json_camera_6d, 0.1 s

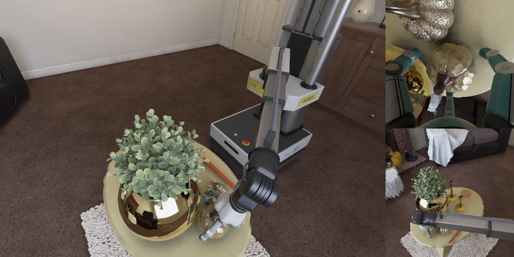R 71 293 678, -36 61 71, 35 79 -50, 125, tips 0 -70 147, 61 35 147, -61 35 147. Camera 1198, 5 -77 -64
{"arm": {"position": [0.071, 0.293, 0.678], "rotation": [0.864, -0.069, 0.500, 0.353, 0.790, -0.501], "gripper": 0.125, "thumb": [0.000, -0.070, 0.147], "index": [0.061, 0.035, 0.147], "middle": [-0.061, 0.035, 0.147]}}

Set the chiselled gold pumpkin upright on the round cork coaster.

{"arm": {"position": [0.071, 0.293, 0.678], "rotation": [0.864, -0.070, 0.499, 0.353, 0.790, -0.502], "gripper": 0.110, "thumb": [0.000, -0.061, 0.147], "index": [0.054, 0.031, 0.147], "middle": [-0.054, 0.031, 0.147]}}
